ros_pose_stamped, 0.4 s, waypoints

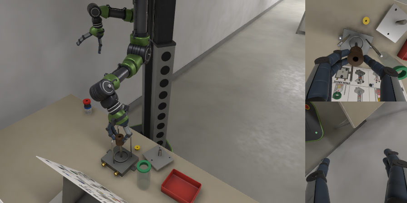R 270 -220 272, 52 0 -85, 85 0 52, 126, tips 0 -75 146, 12 74 147, -12 74 147. L 282 522 157, 1 1 -100, -65 76 0, 29, tips 0 24 145, 12 -23 146, -12 -22 146. Base. Camera 442 1222 882, -33 -73 -59, -92 38 4
right_pose: {position: {x: 0.2697, y: -0.2204, z: 0.2724}, orientation: {x: 0.679, y: 0.682, z: 0.192, w: 0.193}}
right_gripper: {position: 0.1261}
right_thumb: {thumb_x: 0.0000, thumb_y: -0.0749, thumb_z: 0.1456}
right_index: {index_x: 0.0115, index_y: 0.0737, index_z: 0.1467}
right_middle: {middle_x: -0.0115, middle_y: 0.0737, middle_z: 0.1467}
left_pose: {position: {x: 0.2821, y: 0.5218, z: 0.1567}, orientation: {x: -0.345, y: 0.939, z: 0.002, w: 0.004}}
left_gripper: {position: 0.0289}
left_thumb: {thumb_x: 0.0000, thumb_y: 0.0235, thumb_z: 0.1450}
left_index: {index_x: 0.0115, index_y: -0.0229, index_z: 0.1465}
left_middle: {middle_x: -0.0115, middle_y: -0.0222, middle_z: 0.1463}
base: {forward: 0.0000, left: 0.0000, turn_left: 0.000}

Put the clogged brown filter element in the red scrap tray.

right_pose: {position: {x: 0.2698, y: -0.2197, z: 0.2724}, orientation: {x: 0.679, y: 0.682, z: 0.192, w: 0.192}}
right_index: {index_x: 0.0115, index_y: 0.0736, index_z: 0.1468}
right_middle: {middle_x: -0.0115, middle_y: 0.0736, middle_z: 0.1468}
left_pose: {position: {x: 0.2622, y: 0.5485, z: 0.2377}, orientation: {x: -0.341, y: 0.940, z: 0.001, w: 0.001}}
left_gripper: {position: 0.0141}
left_thumb: {thumb_x: 0.0000, thumb_y: 0.0111, thumb_z: 0.1412}
left_index: {index_x: 0.0115, index_y: -0.0118, index_z: 0.1435}
left_middle: {middle_x: -0.0115, middle_y: -0.0130, middle_z: 0.1442}
base: {forward: -0.0003, left: -0.0002, turn_left: 0.000}
